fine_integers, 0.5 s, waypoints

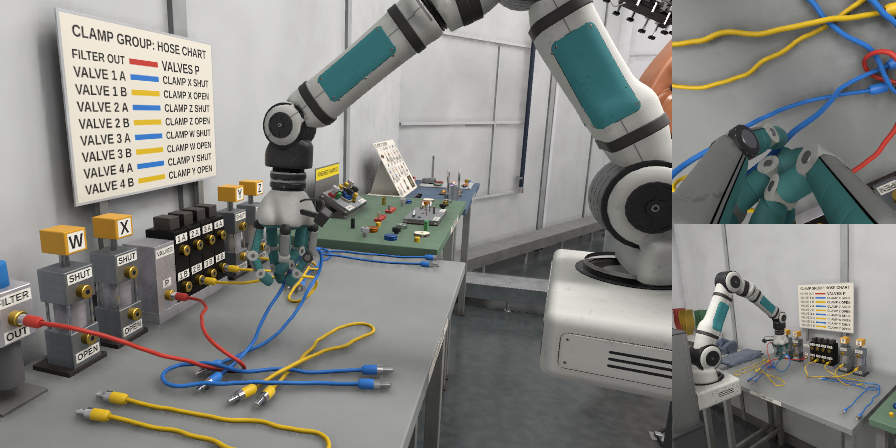R 578 94 119, 2 7 -100, 98 18 3, 14, tips 0 -9 147, -20 7 93, 15 22 147, -6 8 147, 12 4 124. Base. Camera 159 806 393, 40 -89 -22, -91 -41 1
57776,9421,11904,-19983,-23875,-994,1448,0,-935,14702,-1987,685,9311,1500,2192,14653,-627,754,14661,1247,367,12430,0,0,0

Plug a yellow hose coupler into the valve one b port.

58543,12420,14208,-20021,-24910,1305,0,0,-463,14434,-2001,673,9393,1500,2179,14657,-224,397,14398,1269,359,12398,9,-4,-2
